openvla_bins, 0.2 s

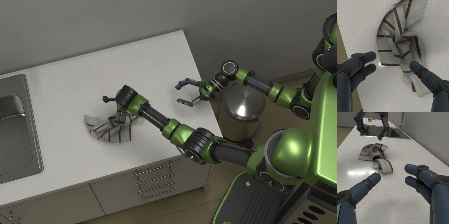R 51 -77 2056, -97 13 22, -8 -97 21, 40, tips 0 -29 145, 12 28 146, -12 28 146. L -205 22 2019, -23 59 78, 1 -80 60, 56, tips 0 37 145, 12 -36 147, -12 -36 147. Camera 1951, -1 -43 -90

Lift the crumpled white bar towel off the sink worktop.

157 137 120 106 131 153 81 128 128 128 128 128 128 128 128 128 137 124 143 147 110 93 114 128 128 128 128 128 128 128 128 128
